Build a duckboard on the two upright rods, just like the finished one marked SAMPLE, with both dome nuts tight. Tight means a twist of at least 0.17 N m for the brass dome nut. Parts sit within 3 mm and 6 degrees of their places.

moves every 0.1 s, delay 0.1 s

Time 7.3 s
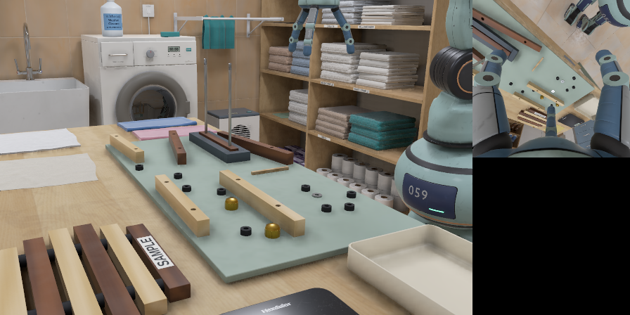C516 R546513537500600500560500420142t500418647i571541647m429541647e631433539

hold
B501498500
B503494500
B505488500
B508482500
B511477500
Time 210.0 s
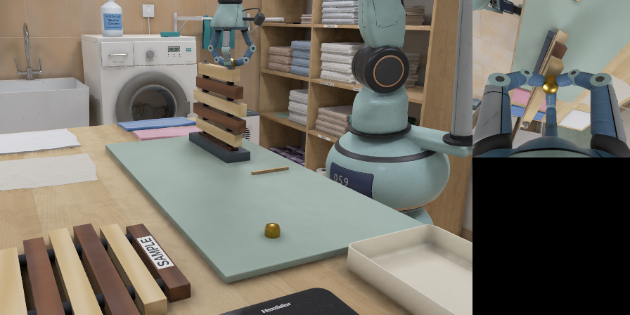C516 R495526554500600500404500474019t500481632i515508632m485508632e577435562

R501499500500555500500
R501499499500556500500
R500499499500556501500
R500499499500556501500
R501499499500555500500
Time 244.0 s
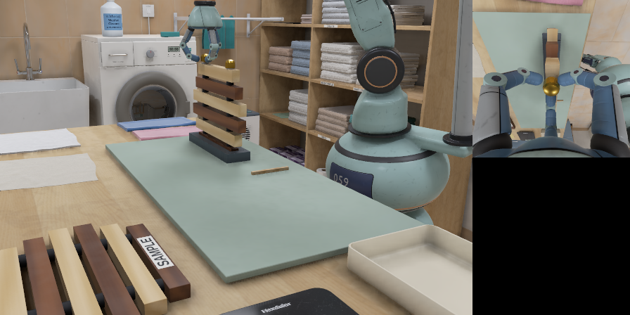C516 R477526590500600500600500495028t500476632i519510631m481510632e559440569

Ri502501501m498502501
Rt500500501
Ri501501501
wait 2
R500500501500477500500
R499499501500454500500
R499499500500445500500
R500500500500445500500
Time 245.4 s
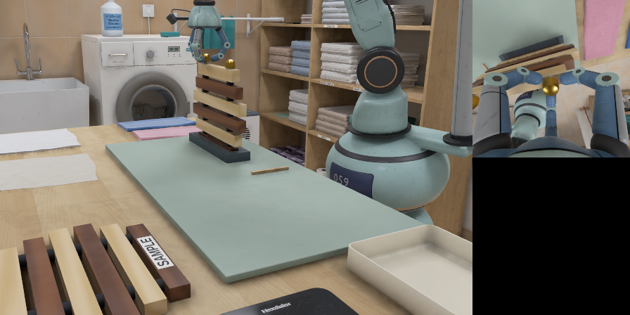C516 R477526590500600500523500597031t500476633i520511632m480512632e558440569

R500500500500445500500
R500499500500444500500
R500499500500444500500
R500500500500445500500
R500500500500445500500
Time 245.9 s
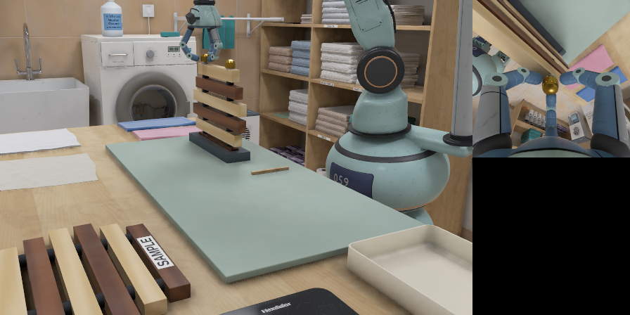C516 R477525590500600500428500569031t500476633i520511632m480512632e558440569

R500500500500444500500
R500500500500445500500
R500499500500444500500
R500499500500445500500
R500499500500445500500
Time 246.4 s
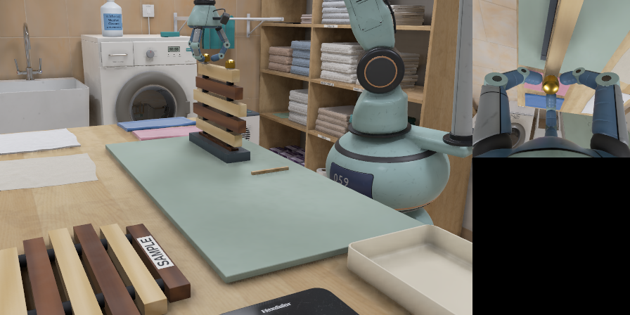C516 R477525590500600500404500472031t500476633i520511632m480512632e559440569

R500500499500444500500
R500500499501445500500
R501500500501445500500
R501500501500445500500
R500500501500445500500
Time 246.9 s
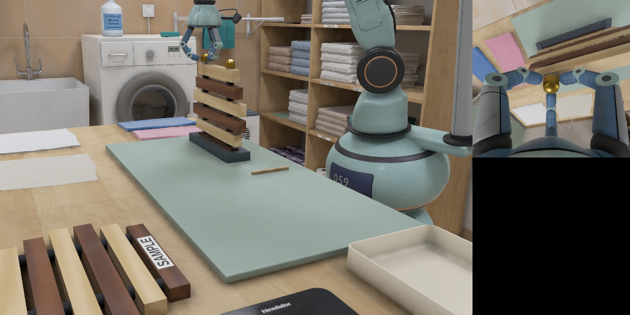C516 R477525590500600500475500403031t500476633i520511632m480512632e559440569

R500500500500445500500
R500500499500444500500t500506500i496498500m504498500
R500500500500444500500
R500500500500449500500i496498500m504498500
R500500500500468500500t500501500i496498500m504498500
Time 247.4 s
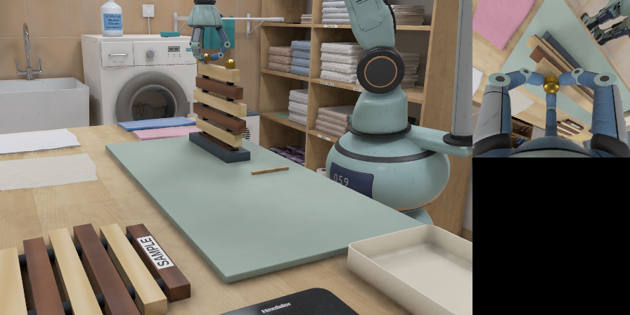C516 R477525590500600500571500430025t500480633i518510632m482510633e559440569

R500500500500489500500t500498500i498499500m500500499
Rt500501498i498499498m503498498
Rt500504497i495497496m506497496
Rt500506497i493496495m508495495
hold
R500500500500504500500
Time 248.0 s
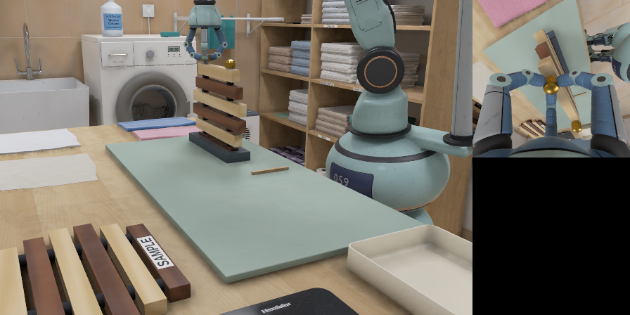C516 R477525590500600500588500452020t500482632i515509632m484509632e558440569

R500499500500523500500
R500499500500544500500
R500499500500553500500
R500499500500555500500
R500499500500556500500
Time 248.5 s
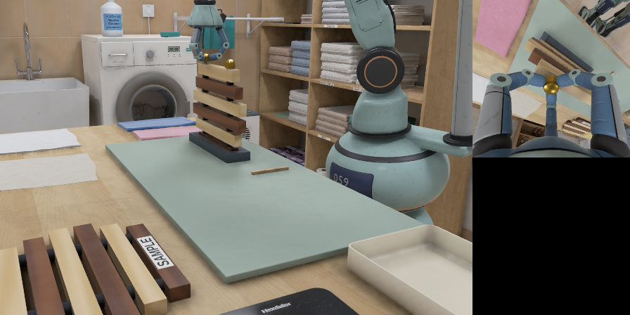C516 R478525590500600500542500409020t500482632i515509632m485509632e559440569

R499499500500556500500
R499499500500556500500
R500499500500555499500
R500499500500555499500
R500499500500555500500
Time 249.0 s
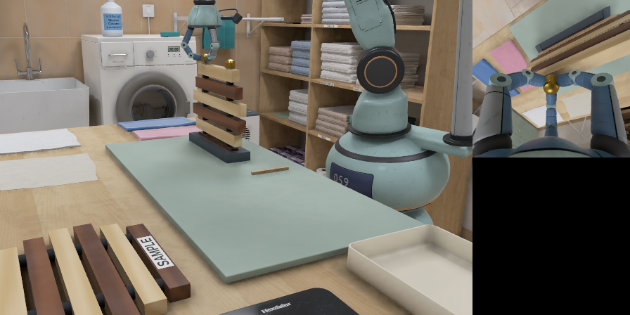C516 R477525590500600500442500419020t500482632i516509632m485509632e558440569

R500499500500555500500
R500499501500555500500
R500499501500555500500
R500499501500556501500
R500499501500555501500
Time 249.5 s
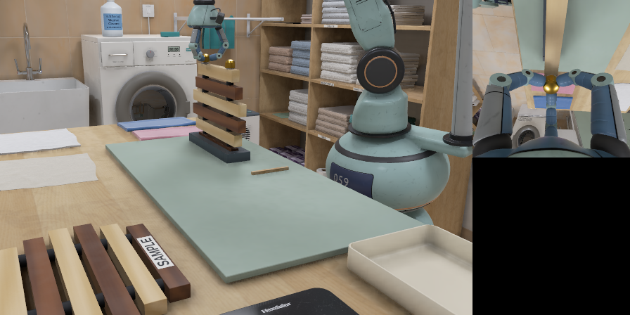C516 R477525590500600500400500509020t500482632i516508632m485509632e558440569

R500500501500555500500
R500500501500556500500
R500499500500556500500
R500499500500555500500
R500500500500555500500
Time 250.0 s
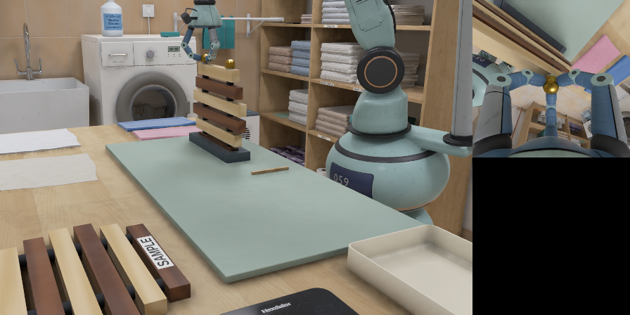C516 R477525590500600500458500591020t500482632i516508632m485509632e559440569

R500500500500556500500t500505497i493498496
R500499500500555500500
R500499500500555500500
R500500500500555500500
R500500500500556500500
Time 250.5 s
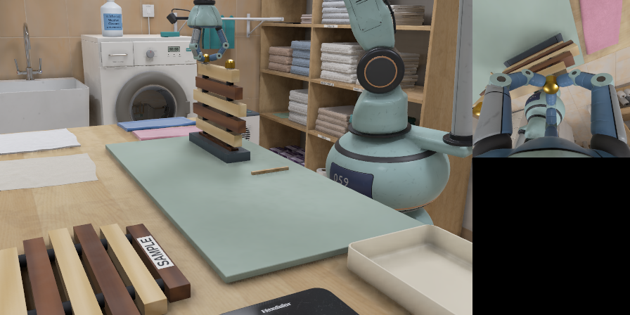C516 R477525590500600500557500582019t500482632i515509632m485509632e558440569

R500499500500555500500
R500499500500555500500
R500499500501552500500t500503498i495498498m505497497
R500499500501532500500t500501499i498499499m502499499
R500499500500512500500t500499500i501500500m499500500
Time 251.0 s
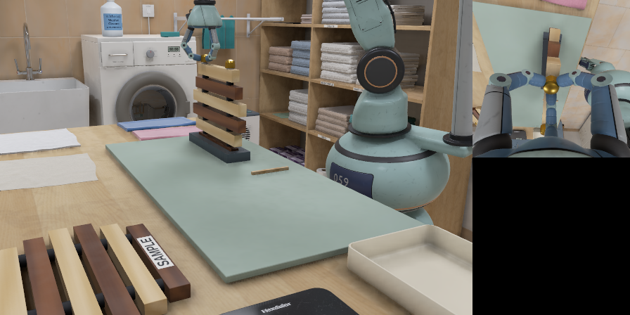C516 R477525590500600500600500499020t500482632i515509632m485509632e558440569

Rt500497500i503502500m497501500
Rt500496500i503502500m496502500
hold
Rt500498500i502501500
Rt500499500m499501500
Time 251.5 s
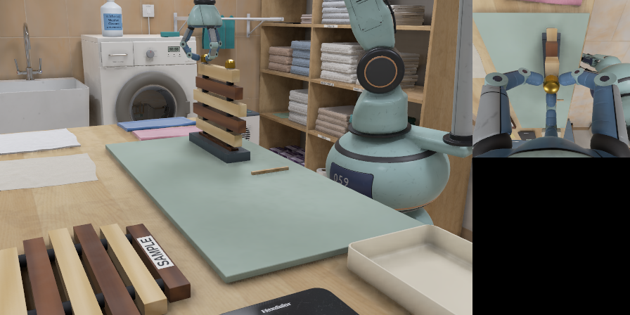C516 R477525590500600500600500494029t500477632i519511632m480511632e559440569

Ri501501500
hold
Rm499500500
Ri501500500
hold
R500500500500496500500
R500500500500477500500
R500501500500456500500
R500501500500447500500
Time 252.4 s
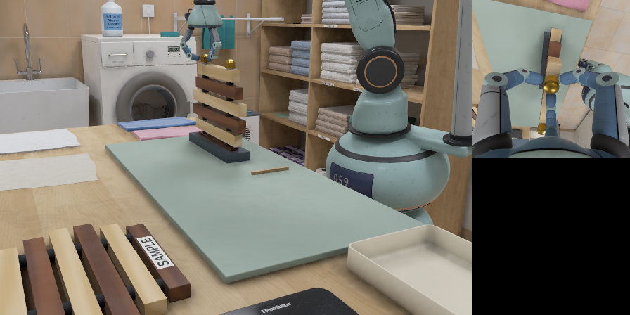C516 R477525590500600500598500519031t500477632i521512632m479512632e559440569

R500500500500445500500
R500500500500444500500
R500500500500444500500
R500500500500445500500
R500499501500445500500
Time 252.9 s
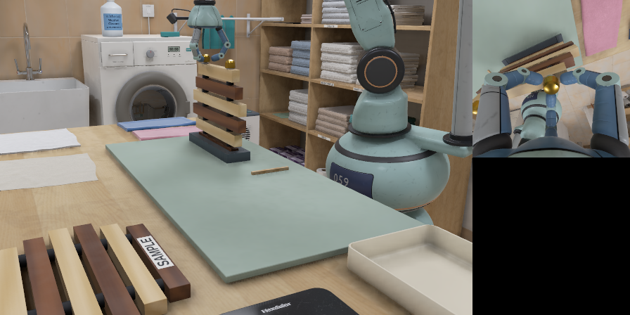C516 R477525590500600500534500594031t500477632i521512632m479512632e558440569

R500499501500444500500
R500500500499444500500
R500500499500444500500
R500500500500444500500
R500500500500444500500
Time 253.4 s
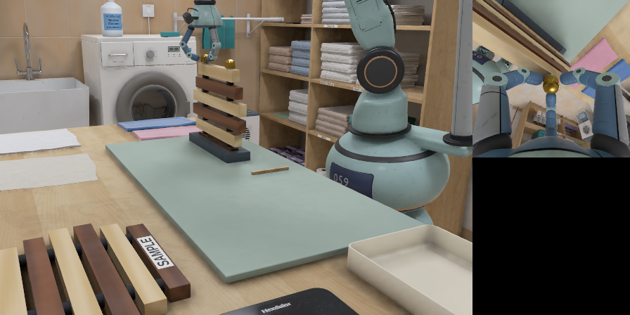C516 R477525590500600500435500576031t500477632i521512632m479512632e559440569

R500500500500445500500
R500500499500445500500
R500500499500445500500
R500500500500445500500
R500500500500445500500
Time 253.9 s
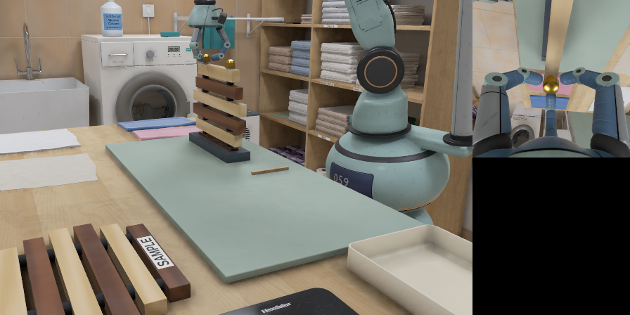C516 R477525590500600500402499483031t500477632i521512632m479512632e559440569

R500500500501445500500
R499500500501445500500
R500500500500445500500
R500500500500444500500
R500500500500445500500
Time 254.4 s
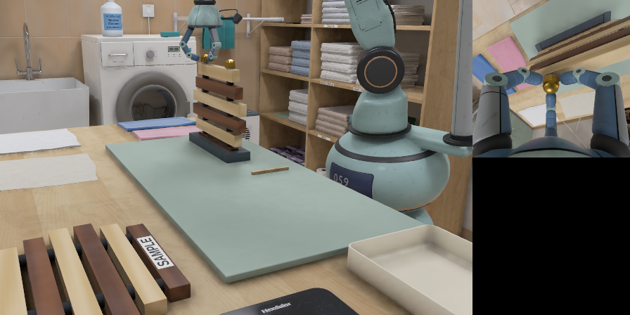C516 R477525590500600500465500406031t500477632i521512632m479512632e559440569

R500500500500445500500
R501500500500445500500
R501500500501444500500t500505500i496498500m504498500
R500500500501444500500
R500500500500448500500i496498500m504498500
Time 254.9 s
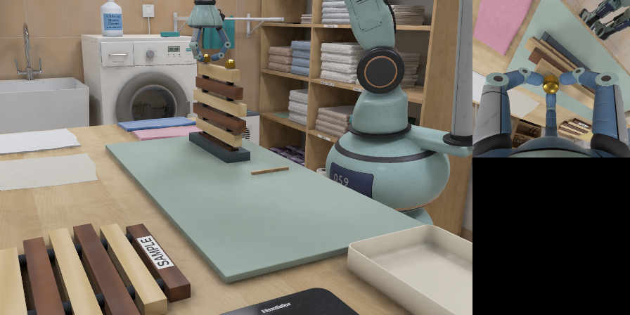C516 R478525590500600500564500423027t500479632i519511632m481511632e559440569

R500500500500468500500t500498500i496498500m504498500
R500500500500489500500i496498500m504498500
Rt500499500i499500500m501500500
Rt500503499i497498498m503499498
Rt500506498i494497496m506497496
Rt500506497i492496494m508496494
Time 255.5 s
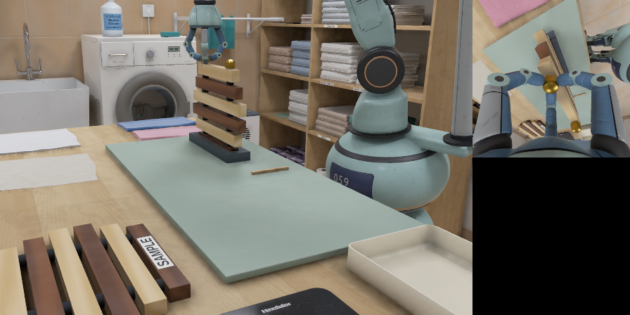C516 R478525590500600500588500453021t500480632i516509633m484509633e559440569

R500500500500504500500i493496495
R500500500500523500500m507496495
R500500500500544500500
R500500500500553500500m506496496
R500500500500555500500
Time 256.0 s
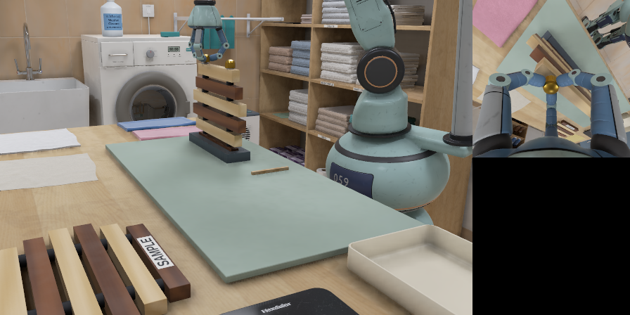C516 R478526590500600500560500420019t500482631i515508632m485509632e559440569

R500500500500556500500
R500499501500556500500
R500499501500556500500
R500500500500556500500
R500500500500555500500
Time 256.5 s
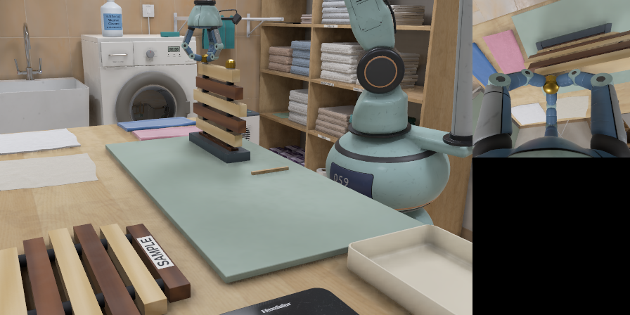C516 R478526590500600500461500408019t500482631i515508632m485509632e559440569

R500500500500555500500
R500500500500555500500
R500500500500556500500
R500500500500555500500
R500499500500555500500
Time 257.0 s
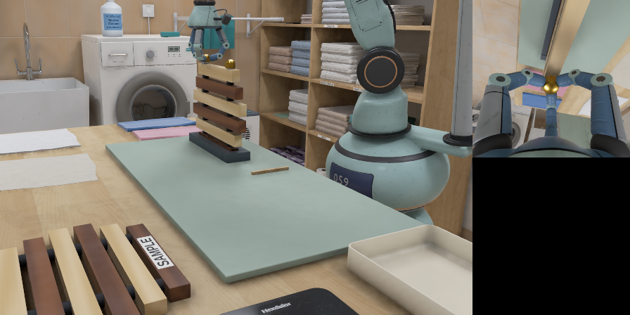C516 R477526590500600500401500488019t500482631i515508632m485509632e558440569

R500499500500555500500
R500500500500555501500i493498496
R500499500500556501500
R500499500500556500500
R500500500500555500500
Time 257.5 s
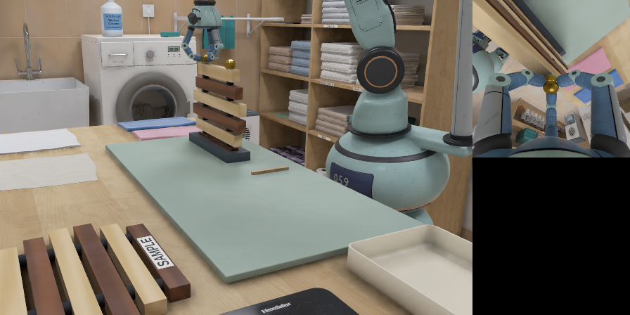C516 R477526590500600500439500579019t500482631i515509632m485509632e558440569

R500500500500556500500
R501499500500555500500
R500499500500555500500
R500500500500556500500
R501500500500556500500
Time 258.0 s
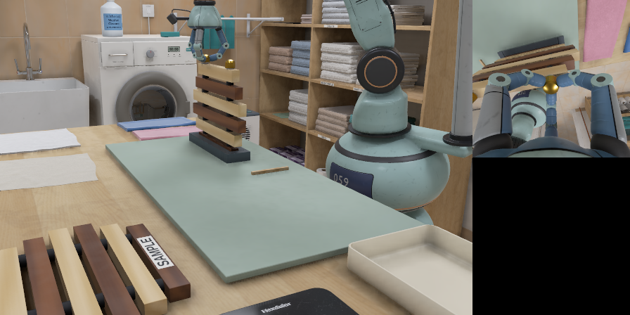C516 R477526590500600500538500592019t500482631i515509632m485509632e558440569

R501499500500555500500
R500499500500555500500
R500499499501555500500
R500499499501551500500t500503498i495498497m505497497
R500499500500532500500t500501499i498499499m502499499
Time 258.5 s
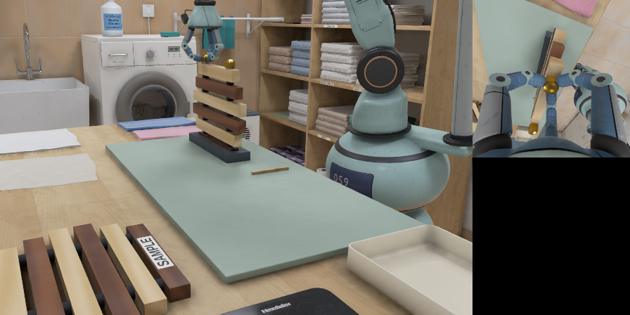C516 R478526590500600500599500515019t500482631i515509632m485509632e559440569

R500499500500512500500t500499500i501500500m499500500
Rt500497500i502502500m497501500
Rt500496500i503502500m497502500
hold
Ri502501500m498501500
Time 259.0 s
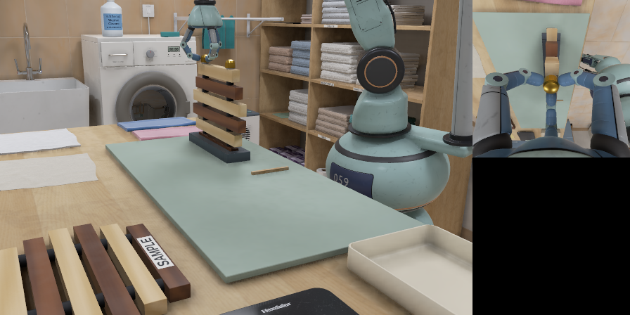C516 R478525590500600500600500495026t500478632i518511632m482511632e559440569

Ri502501500m498501500
Rt500499501
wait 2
R500501500500477500500m499500500
R499501500500454500500
R499500500500445500500
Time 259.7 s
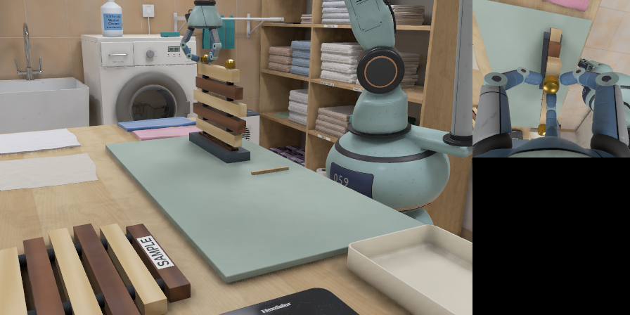C516 R478526590500600500598500519031t500476632i520512632m480512632e559440569

R500500500500445500500
R500500500500445500500
R500499501500445500500
R500499501500444500500
R500500501500444500500
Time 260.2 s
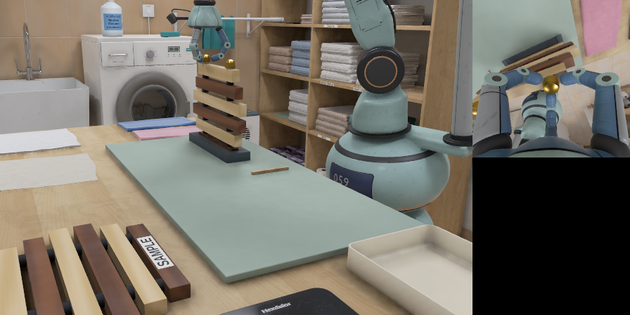C516 R477526590500600500534500594031t500476632i520512632m479512632e559440569

R500501500500445500500
R500500500500444500500
R500500500500444499500
R500500500500445499500
R500500499500444500500
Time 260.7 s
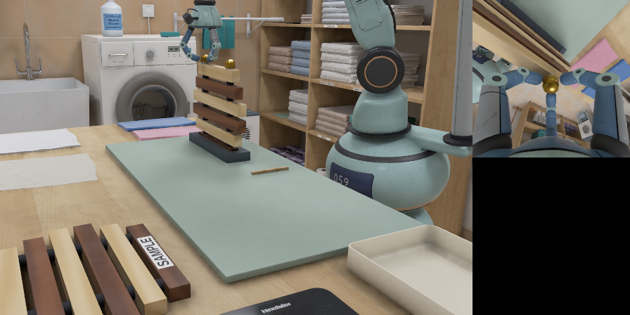C516 R477526590500600500436500576031t500476632i520512632m479512632e558440569

R500500499500444500500
R500500500500445500500
R500500500500445500500
R500500500500445500500
R500500500500444500500
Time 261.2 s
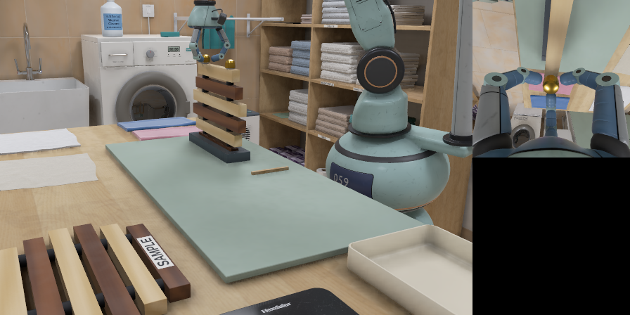C516 R477526590500600500401500483031t500476632i520512632m479512632e559440569

R500500500500444500500
R500500500500444500500
R500500500500445500500
R501500500500445500500
R501500500501445500500
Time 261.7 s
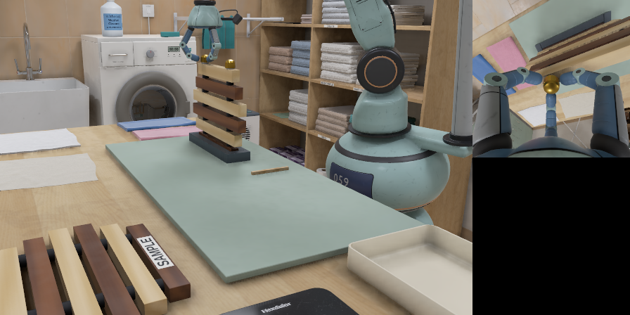C516 R477526590500600499466499406031t500476632i520512632m479512632e559440569

R500500500501445500500
R499500499500444500500
R499500500500444500500t500505500i496498500m504498500
R500500500500445500500
R500500500500449500500t500505500i496498500m504498500
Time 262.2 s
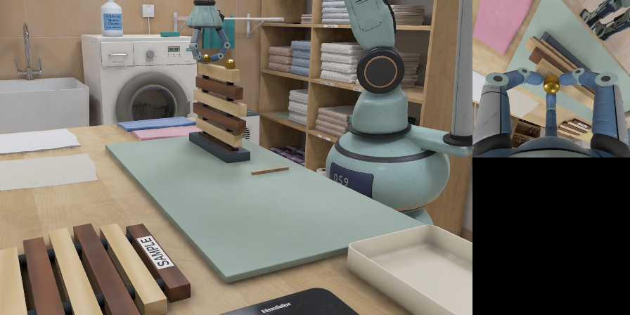C516 R477526590500600500564500423027t500479633i518511632m481511632e558440569

R500500500500467500500t500504500i496497500m504498500
Rt500499500i501500500m504498500
Rt500499500i500499500m501500500
Rt500502498i496497497m503498497
Rt500504497i494496496m505497496
Rt500503498i495497497m504498497
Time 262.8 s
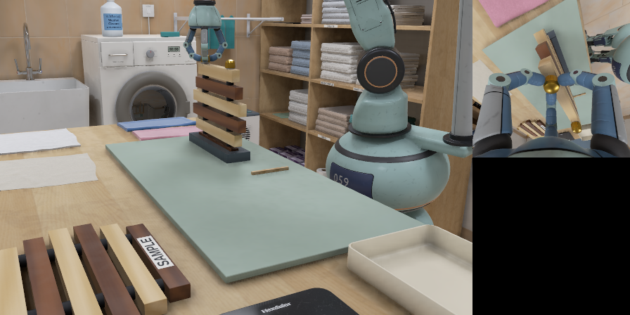C516 R477526590500600500588500453021t500481632i516510632m484509632e558440569

R500499500500504500500i495497497m505498497
R500499500500523500500
R500499500500544500500
R500500500500553500500t500503498m504497497
R500500500500555500500t500504498i493497497m505496497
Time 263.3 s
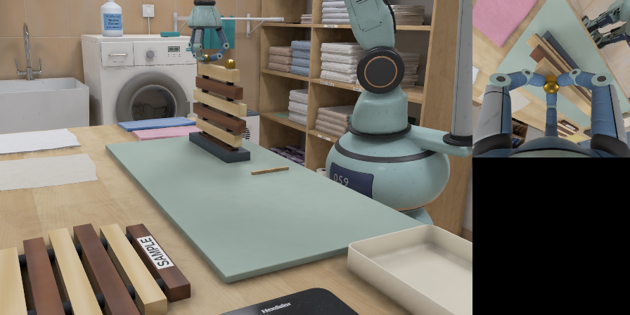C516 R477526590500600500560500420020t500482632i516509632m485509632e558440569

R500499500500556500500i492497496m506496496
R500499500500555500500m506496496
R500499500500555500500
R500499500500555500500
R500500500500556500500
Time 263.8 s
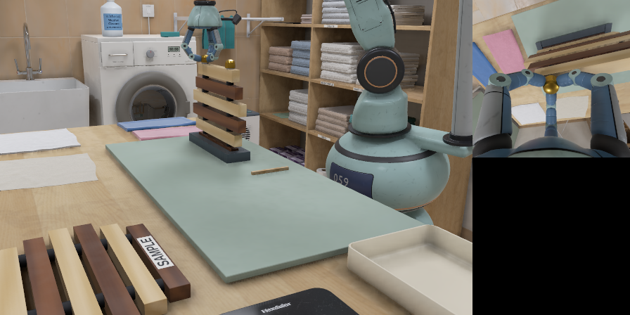C516 R477526590500600500462500408020t500482632i515509632m485509632e559440569

R500500500500556500500
R500500500500555500500
R500500500500556500500
R500500500499556500500
R500500500499555500500
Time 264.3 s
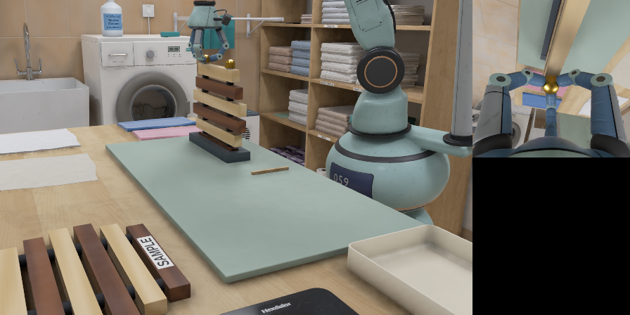C516 R477526590500600500401500488020t500482632i515509632m485509632e558440569

R500500500500555500500
R500500500500555500500
R500500500500556500500
R500500500500555500500
R500500500500556500500
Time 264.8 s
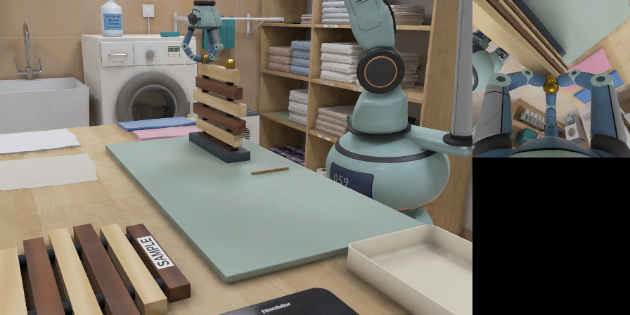C516 R477526590500600500440500580019t500482632i515509632m485509632e558440569

R500500500500555500500
R500499500500556500500
R500499500500555500500
R500500500500556500500
R500500500500555500500
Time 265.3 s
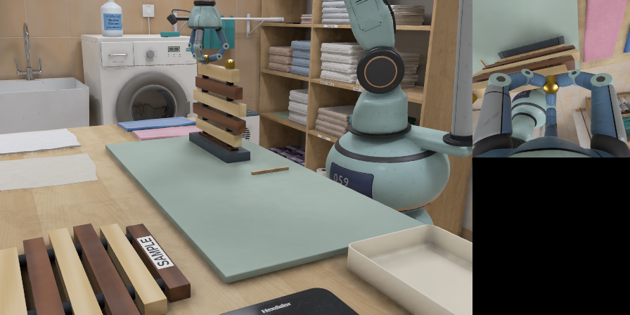C516 R477526590500600500538500592019t500482632i515509632m485508632e558440569

R500500500500555500500
R500500500500556500500
R500500500500555500500
R500500500500551500500i494498497m505497497
R499500500500532499500t500501499i498499499m502499499
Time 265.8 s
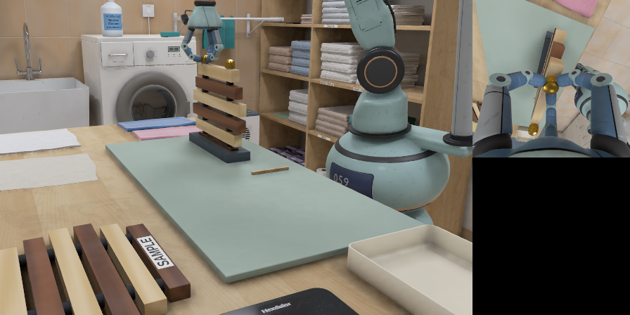C516 R477526590499600500599501514019t500482632i515509632m485509632e559440569

R499500500500512499500t500499500i501500500m499500500
Rt500496500i503501500m497501500
Rt500495500i504502500m496502500
Ri503502500
Rt500499500
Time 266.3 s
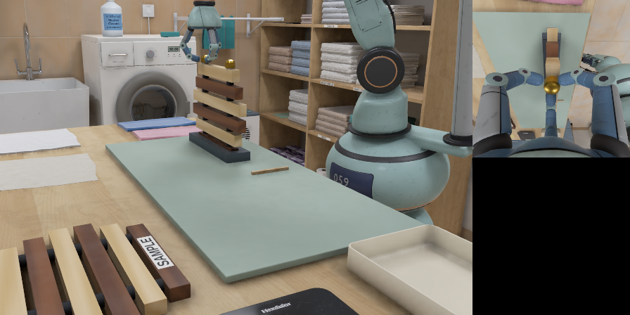C516 R477526590500600500600500495028t500477632i519510632m481510632e558440569

Ri501501500m499501500
Ri501501500
Rt500499500
hold
Rt500499501m499501501
hold
R500500500500496500500
R500500500500477500500
R500500500500456500500
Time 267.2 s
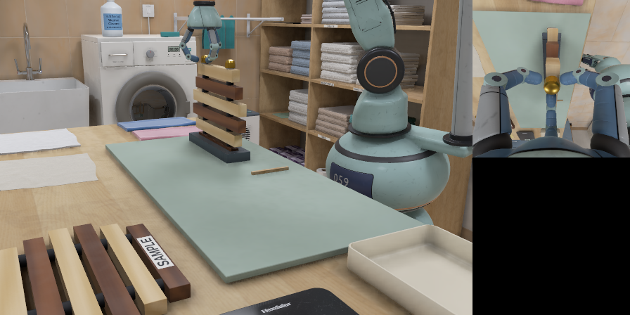C516 R477526590500600500600500497032t500476633i520512632m479512633e558440569

R501500500500445500500
R501500500500444500500
R500500500500445501500
R500500501500444500500
R500499501500444500500
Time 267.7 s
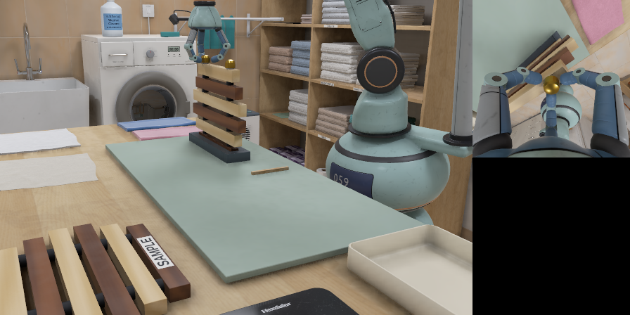C516 R477526590500600500560500580032t500476633i520512632m479512633e558440569

R499500500500444500500
R500500500500443500500
R500500500500444500500
R500500500500444500500
R500500500500444500500
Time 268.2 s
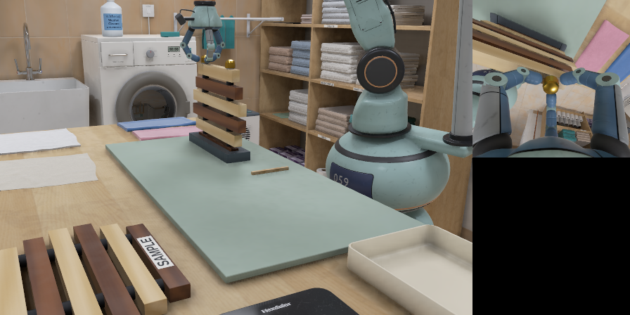C516 R477526590500600500459500591032t500476633i520512632m479512633e558440569

R500500500500444500500
R500500500500445500500
R500500500500443499500
R500500500500443499500
R500500500500444500500
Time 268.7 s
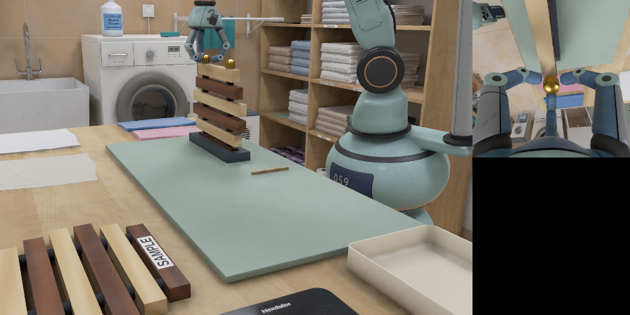C516 R477526590500600500400500510032t500476633i520512632m479512633e558440569

R500500500500444500500
R500500500500443500500
R500500499500444500500
R500500499500444500500
R500500500500443500500t500506500i496498501m505497500
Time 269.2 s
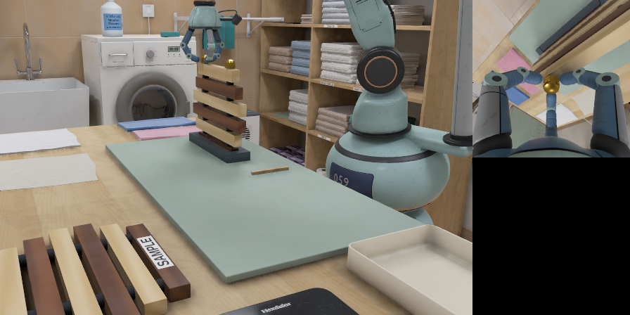C516 R477526590500600500443500418032t500476633i520512632m479512633e558440569

R500500500500444500500
R500500500500448500500i496497500
R500500500500467500500t500504500i495497500m505497500
Rt500499499i499499499m501500499
Rt500504496i492495494m508496494
